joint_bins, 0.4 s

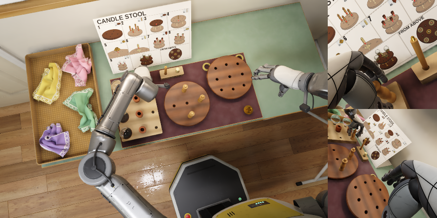R joints 72 88 -60 118 -90 56 -159, 530 -250 262, 0 0 -100, 87 50 0, 104, tips 9 -10 133, 25 112 135, 6 113 135, -11 113 131. L joints 74 51 -77 76 -119 53 -128, 760 196 73, 0 0 -100, -100 0 0, 41, tips 14 -22 134, 26 -79 136, 6 -79 135, -11 -44 71. Torso joints 681. Base. Camera 423 217 1087, 17 -6 -98, -30 -95 0

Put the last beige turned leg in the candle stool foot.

128 128 128 128 128 128 128 255 128 128 128 128 128 128 128 128 128 128 128 128 128 128 128 128 128 128 128 72 128 125 128 128 134 128 128 133 128 128 128 128 128 128 128 128
